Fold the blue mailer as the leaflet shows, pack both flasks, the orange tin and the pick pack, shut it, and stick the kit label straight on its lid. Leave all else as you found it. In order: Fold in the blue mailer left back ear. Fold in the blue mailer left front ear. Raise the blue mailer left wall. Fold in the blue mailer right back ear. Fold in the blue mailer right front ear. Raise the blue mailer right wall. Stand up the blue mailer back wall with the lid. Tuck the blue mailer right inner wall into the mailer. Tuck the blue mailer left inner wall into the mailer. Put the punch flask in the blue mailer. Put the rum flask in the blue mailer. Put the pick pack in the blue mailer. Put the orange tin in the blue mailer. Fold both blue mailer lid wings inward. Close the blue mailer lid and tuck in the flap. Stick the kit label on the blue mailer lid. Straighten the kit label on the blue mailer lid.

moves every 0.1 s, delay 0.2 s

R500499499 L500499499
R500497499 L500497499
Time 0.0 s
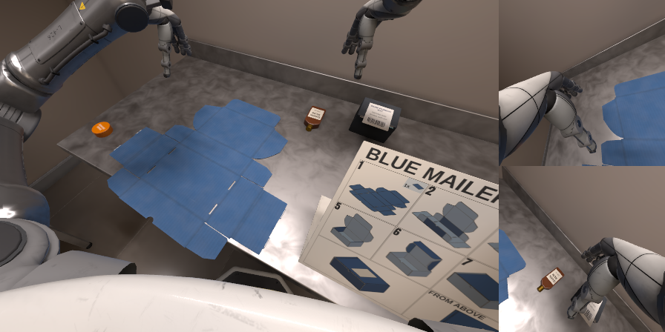C556 R564559372500600500516500599104t509490633i525612635m507613635r489613631e627534297 L451566385500600500484500401103t509510633i525388635m506387635r489387631e380559319

R500493499e499495501 L500493499e502495501
R500487498e499489501 L500487498e502489501
R500482498e499483501 L501481498e501483501
R501477498e499481501 L501477498e502480502
R501472499e498477502 L500472499e503476503
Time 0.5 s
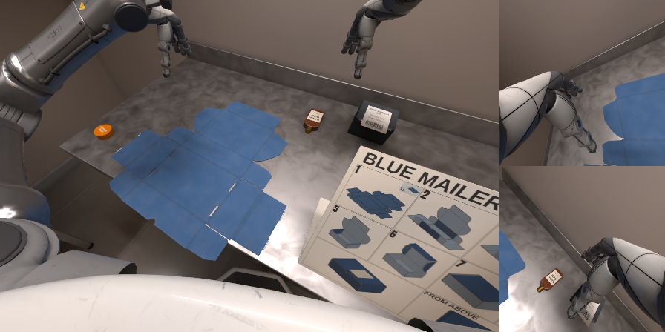C556 R564559372500600500516500599104t509490633i525612635m507613635r489613631e627535297 L451566385500600500484500401103t509510633i525388635m506387635r489387631e380560318

R500473499e498477502 L500472499e502476502
R500476499e499478501 L500476499e502478502
R500480499e499481501 L500480499e502481501
R500478499e499480501 L501478499e502480501
R500476499e499479501 L501476499e502478501
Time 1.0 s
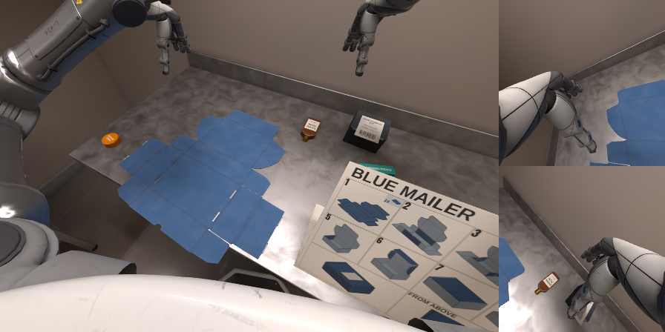C556 R564557372500600500516500599104t509490633i525612635m507613635r489613631e626534297 L451565385500600500484500401103t509510633i525388635m506387635r489387631e380559319

R500475498e499478501 L500474498e502477502
R500479498e499481501 L500478498e501480501
R500480499e499482501 L500479499e502481501
R501478499e499480501 L500478499e502480502
R501480499e499482501 L501480499e502482501
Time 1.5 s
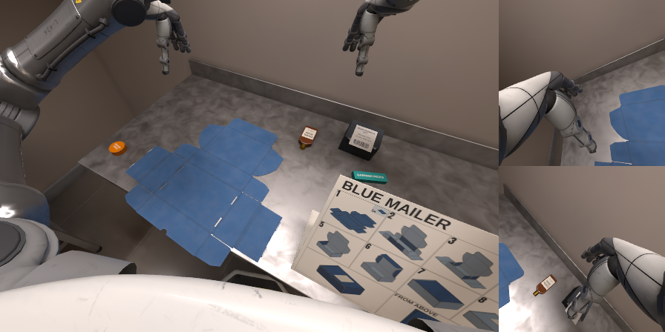C556 R564558372500600500516500599104t509490633i525612635m507613635r489613631e626534297 L451564385500600500484500401103t509510633i525388635m506387635r489387631e380559319

R500480498e499482501 L501480498e502482501
R500478498e499480502 L500478498e502480501
R500476498e499479501 L500476499e502478501
R500477499e499479501 L500477499e502478501
R500481499e499481501 L500481498e501480500
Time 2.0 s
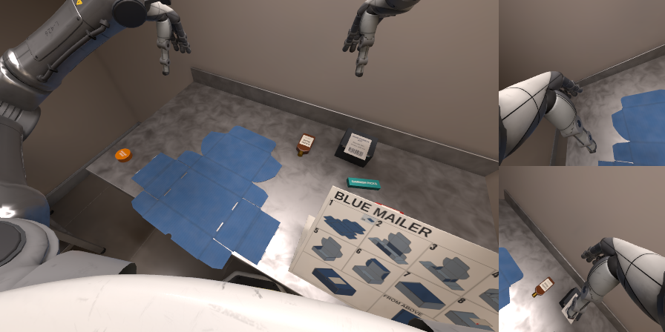C556 R564558372500600500516500599104t509490633i525612635m507613635r489613631e626535297 L451565385500600500484500401103t509510633i525388635m506387635r489387631e380559319

R501487499e500486501 L501486498e501486500
R501493498e500493501 L501492499e501493501
hold
R500498499 L500499499
hold
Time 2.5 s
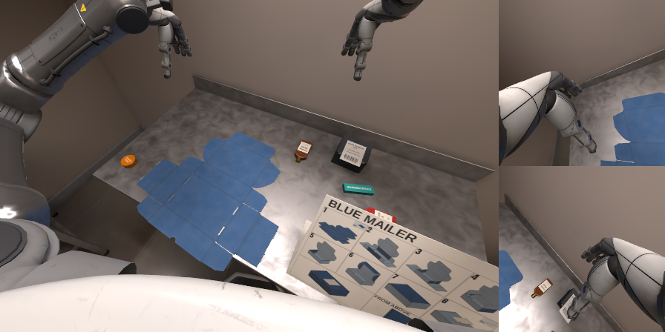C555 R564560372500600500516500599104t509490633i525612635m507613635r489613631e627535297 L451567385500600500484500401103t509510633i525388635m506387635r489387631e380559318

hold
hold
B499502499
B498507497
B496515494
B494522491
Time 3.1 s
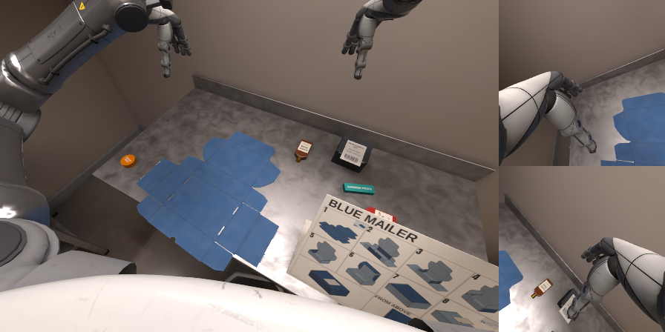C556 R563559372500600500516500599104t509490633i525612635m507613635r489613631e626534297 L451566385500600500484500401103t509510633i525388635m506387635r489387631e380559318

B492530488
B490537485
B488543483
B486548480
B485555478
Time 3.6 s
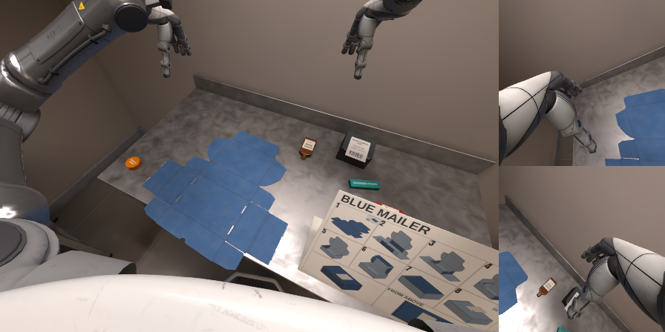C556 R563559372500600500516500599104t509490633i525612635m507613635r489613631e626534297 L451566385500600500484500401103t509510633i525388635m506387635r489387631e379559318

B484559476
B483563474
B482566473
B482570472
B482571472
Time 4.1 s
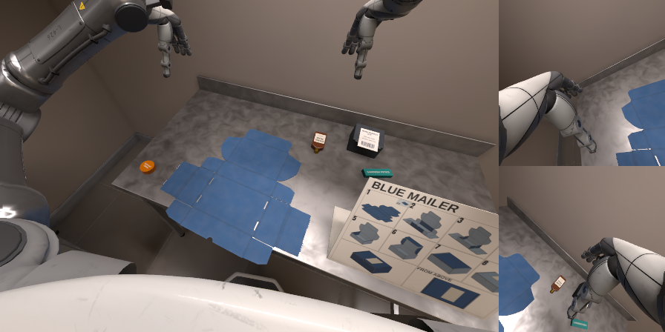C556 R564559372500600500516500599104t509490633i525612635m507613635r489613631e626534297 L451566385500600500484500401103t509510633i525388635m506387635r489387631e380559318

B481571471
B481572471
B481571471
B482569472
B482566474
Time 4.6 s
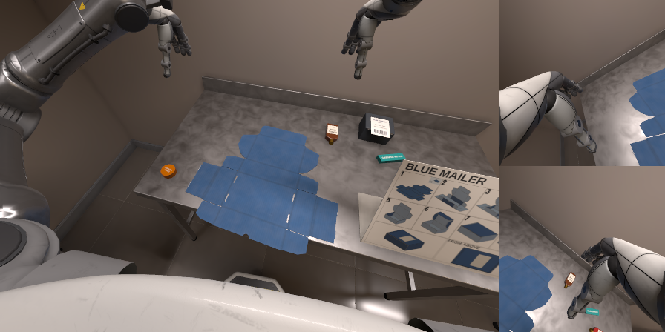C556 R564559372500600500516500599104t509490633i525612635m507613635r489613631e627534297 L451566385500600500484500401103t509510633i525388635m506387635r489387631e380559318

B483564475
B484560476
B486554477
B487549480
B488543483
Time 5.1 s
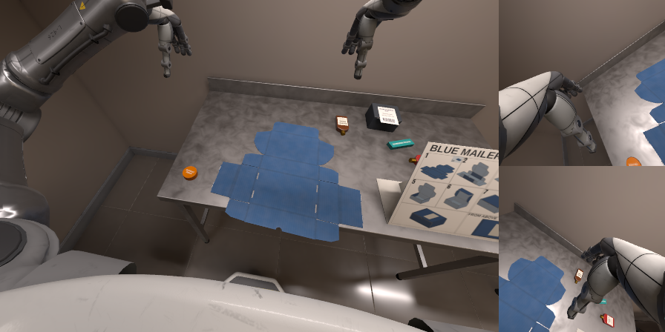C556 R564559372500600500516500599104t509490633i525612635m507613635r489613631e627534297 L451566385500600500484500401103t509510633i525388635m506387635r489387631e381559319

B489537485
B492530487
B494522491
B496515494
B498507497
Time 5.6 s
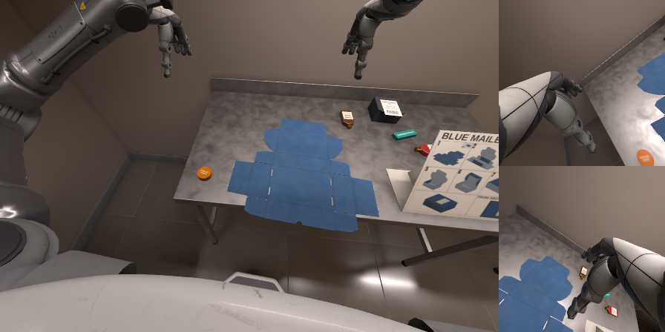C556 R564559372500600500516500599104t509490633i525612635m507613635r489613631e628534297 L451566385500600500484500401103t509510633i525388635m506387635r489387631e381559319

hold
hold
hold
L501503499499502500500
L505511502497507501500
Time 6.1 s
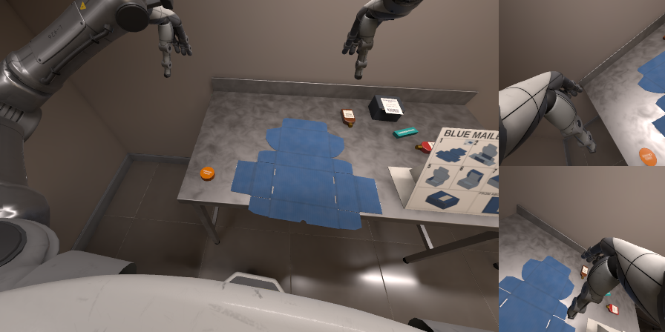C556 R564559372500600500516500599104t509490633i525612635m507613635r489613631e627534297 L451566385500600500484500401103t509510633i525388635m506387635r489387631e380559318

L512521504494513502500
L520531506491519502500
L527540507490524502500
L534547507490529501500e528523515
L539552505490533499500
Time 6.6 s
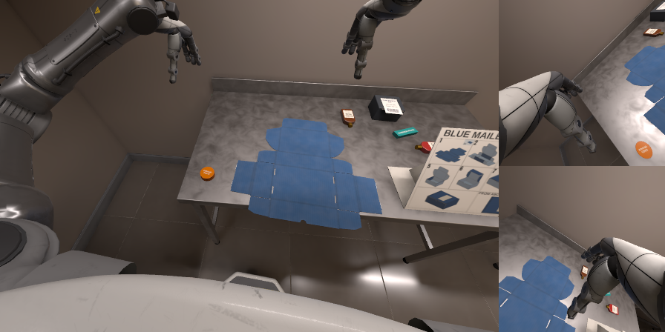C556 R564559372500600500516500599104t509490633i525612635m507613635r489613631e627534297 L456575387497600491467491406103t509510633i525388635m506387635r489387631e384562321

L544558502491536496500
L547560500493537493500
L550561497495537490500e539526511
L552559494498535488500e539524509
L551556491500531486500e539523507
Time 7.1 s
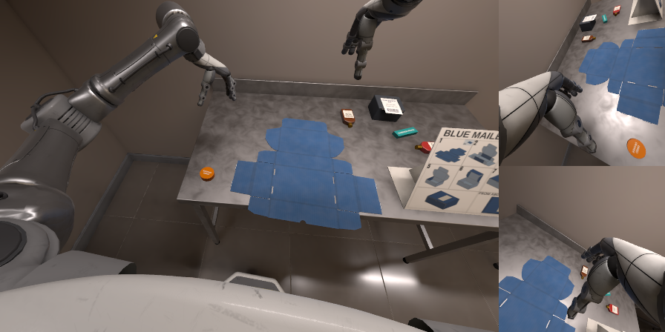C556 R564559372500600500516500599104t509490633i525612635m507613635r489613631e627534297 L476603389490597478419479445103t509510633i525388635m506387635r489387631e400575328

L549552489502528485500e539522505
L545546489504523486500e536519503
L540540489504519487500e533516502
L533532490504515489500e528513500
L525524491504511491500e522509500
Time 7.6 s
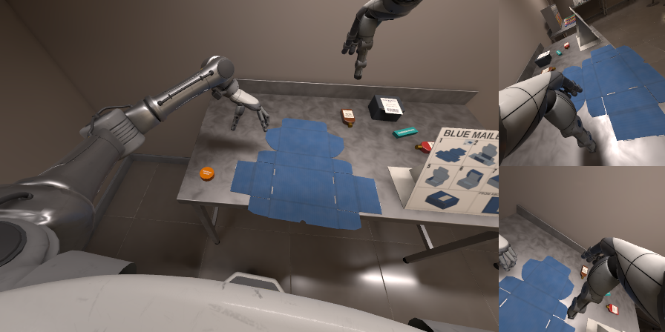C556 R563559372500600500516500599104t509490633i525612635m507613635r489613631e626534297 L502632385501598480400500496103t509510633i525388635m506387635r489387631e419586331

L516515494503506494500e515506500
L507507496502503497500e509503500
L502501498
L500499498500500499500
L499499499
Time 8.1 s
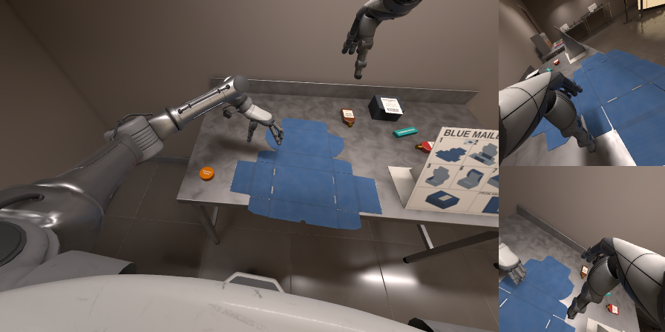C556 R563559372500600500516500599104t509490633i525612635m507613635r489613631e626534297 L514644382511598484402513515103t509510633i525388635m506387635r489387631e427590331

hold
R499500499
R497502498500500502500
R492505496499501506500e501505500
R487509494498502511500e502507499
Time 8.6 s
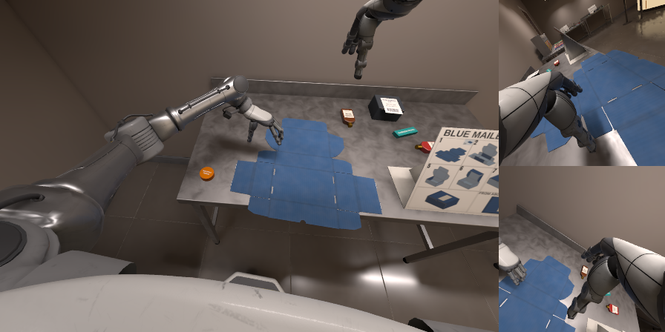C556 R563559372500600500516500599104t509490633i525612635m507613635r489613631e626534297 L514644382512598484402514515103t509510633i525388635m506387635r489387631e428590331

R482514492496503515500e503509498
R477518489494505520500e505513496
R472518487492507525500e507514494
R468518484490510531500e508516492 Le505498502
R466516481486513535500e509518490 Le504498502
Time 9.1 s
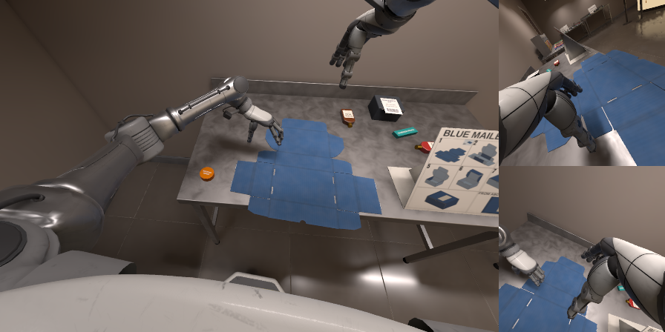C556 R555566369478597495520510598104t509490633i525612635m507613635r489613631e628538296 L514644382512598484402514515103t509510633i525388635m506387635r489387631e428590331

R465513479481517539500e510521489 Le504499503
R467507481476521543500e511523487
R471501484471526547500e512525484
R479497490466530549500e512524483 Le504502500
R489495498459534550500e512525481
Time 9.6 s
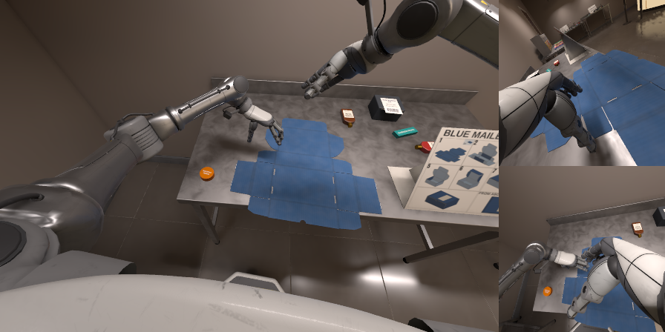C556 R535572359422561486525552582104t509490633i525612635m506613635r489613631e633546290 L514644382512598484402514515103t509510633i525388635m506387635r489387631e428590331

R502498509453538551500e512527479
R516504519448542552500e512525477
R532516527443545553500e511526476
R546530532440548553500e510526475
R557545532439551554500e508525476
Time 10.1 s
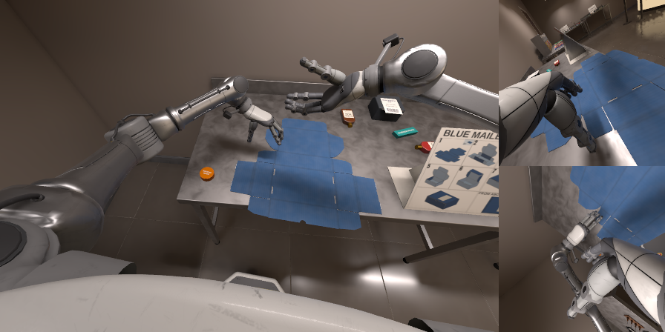C556 R532568363408481534484598512104t509490633i525612635m506613635r489613631e640557279 L514644382512598484402514515103t509510633i525388635m506387635r489387631e428590331

R563557528439554555500
R563564520441555555500
R554564511447554553500
R541560502452553549500
R526552494456550544500
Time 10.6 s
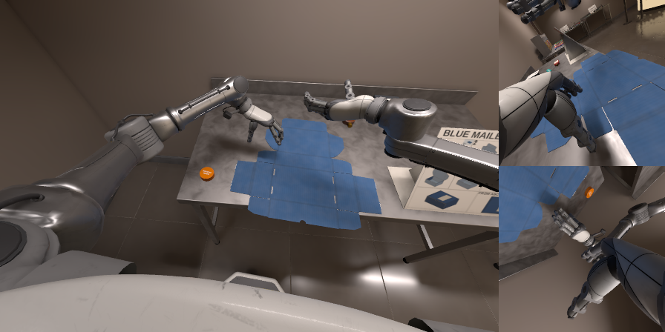C556 R564593382494513599403524491104t509490633i525612635m506613635r489613631e644568268 L514644382512598484402514515103t509510633i525388635m506387635r489387631e428590331

R511545486459547539500e488521510
R499539478462543534500e486522512
R489534471463539529500e485521513
R482530465463535524500e484518515
R477525459464531519500e484517514
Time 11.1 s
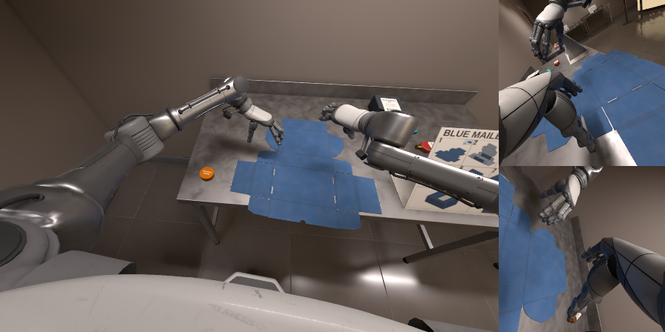C556 R578623376521587544436479573104t509490633i525612635m506613635r489613631e640579269 L514644382512598484402514515103t509510633i525388635m506387635r489387631e428590331

R476519456466527515500e485515513
R476514455468523511500e485514512
R477509456470518507500e486512512
R479504458473515504500e487510511
R482500462476512502500e488509510
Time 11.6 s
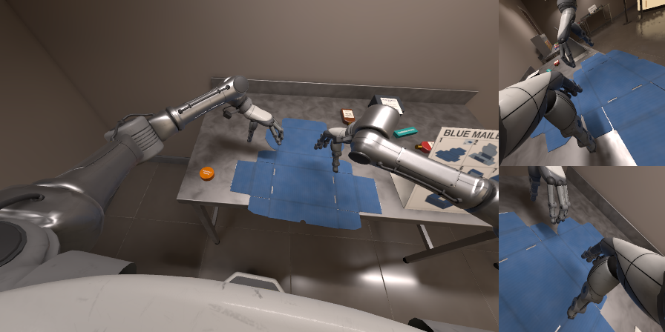C556 R567637353494597478486521597104t509490633i525612635m506613635r489613631e634588274 L514644382512598484402514515103t509510633i525388635m506387635r489387631e428590331

R486498467480509501500e489508508
R489497472483506500500e491506507
R491496479487504499500e492504507
R494496486491503499500e493503506
R497497492495501499500
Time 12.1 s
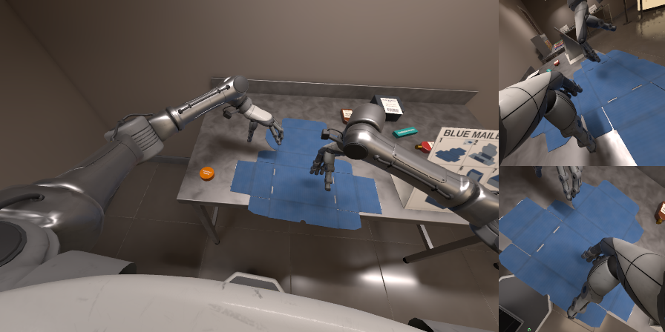C556 R558637333482581444503557582104t509490633i525612635m506613635r489613631e629593276 L514644382512598484402514515103t509510633i525388635m506387635r489387631e428590331

R498498496
hold
hold
hold
hold
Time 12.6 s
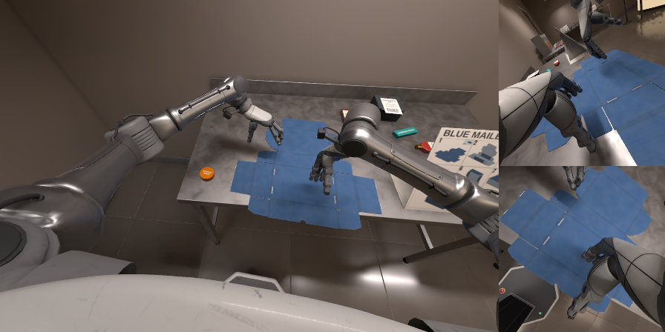C556 R556636329482576438506564577104t509490633i525612635m506613635r489613631e627593277 L514644382512598484402514515103t509510633i525388635m506387635r489387631e428590331

hold
R499498498
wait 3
Lm500501500
Li497500500m499516499r500509501
Li494500500m498543486r499540495
Li493500500m500558462r500566467
Li494500500m501546449r500556446
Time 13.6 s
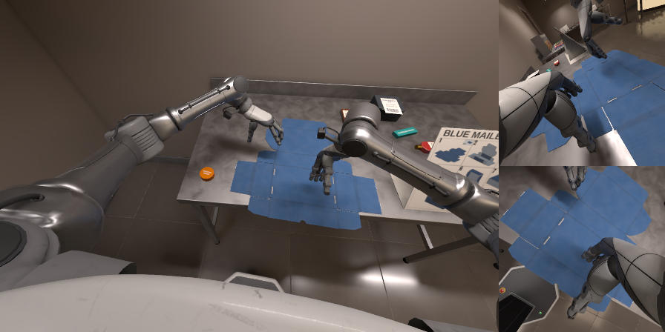C556 R556636329482576438506564577104t509490633i525612635m506613635r489613631e627593277 L514644382512598484402514515103t509510633i524388635m506391635r489389632e428590331

Lm502522461r502527451
Lr501505474
Lm500501495r501500490
Lr500500495
hold
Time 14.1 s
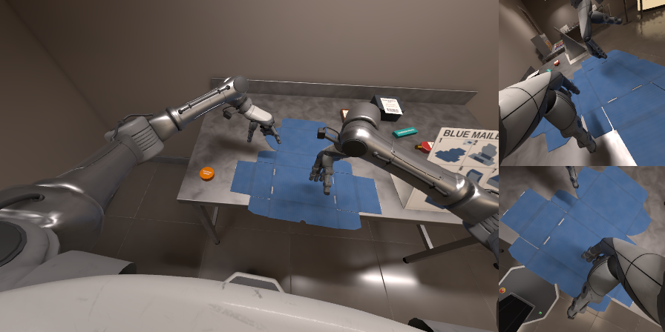C556 R556636329482576438506564577104t509490633i525612635m506613635r489613631e628593277 L514644382512598484402514515073t509510633i516388634m506453582r489457576e428590331

hold
hold
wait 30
R498516503 L498511498t501495501i500507502
R496533507 L496523498t501492501i500511502
R496541503 L496529498t502490501i500513501
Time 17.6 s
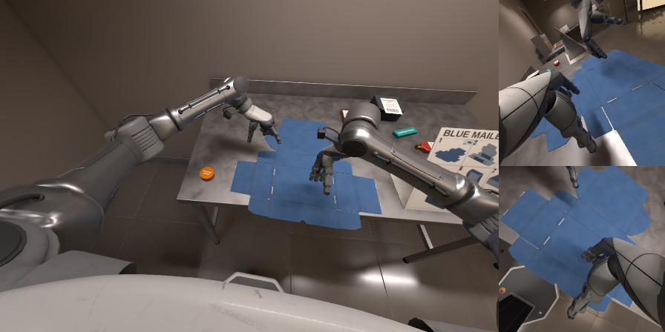C556 R556637329482576438506564577104t509490633i525612635m506613635r489613631e627593278 L514644383512598484402514515073t509510633i516388634m506453581r489457572e428590331

R497538497500501500500 L496526499t502490500i500511500
R498530492 L497516499t502491500i500509497
R498520492 Lt502491497i500509494
R499511494 Lt502491493i500508492
Lt502492492i500504495
